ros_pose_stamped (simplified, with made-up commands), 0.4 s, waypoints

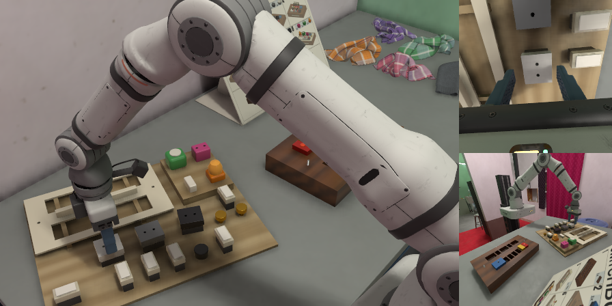R 615 220 69, -1 0 -100, -96 27 0, 59. Base. Camera -36 465 788, 59 -51 -62, -66 -75 -1
pose: {position: {x: 0.6150, y: 0.2200, z: 0.0687}, orientation: {x: 0.603, y: -0.798, z: 0.000, w: 0.003}}
gripper: {position: 0.0591}
base: {forward: 0.0000, left: 0.0000, turn_left: 0.000}

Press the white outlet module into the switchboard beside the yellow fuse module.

pose: {position: {x: 0.6122, y: 0.2230, z: 0.0448}, orientation: {x: 0.607, y: -0.795, z: 0.000, w: 0.003}}
base: {forward: -0.0002, left: 0.0000, turn_left: 0.000}
